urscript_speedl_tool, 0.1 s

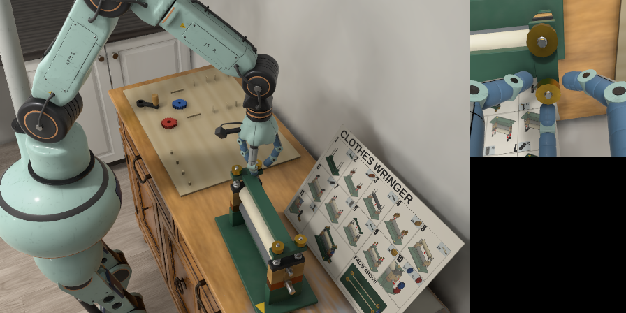R 59 846 918, 0 100 0, 27 0 96, 35, tips 0 -25 146, 22 13 146, -22 12 146. Base. Camera 1061, 0 67 74, 100 -1 0

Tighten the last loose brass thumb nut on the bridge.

speedl(in_tool([0.001, -0.001, -0.008, -0.01, 0.01, -2.20]), a=5)
rq_move(192)
set_thumb([0.000, 0.000, 0.000])
set_index([0.000, 0.000, 0.000])
set_middle([0.000, 0.000, 0.000])
set_base([0.000, 0.000, 0.00])
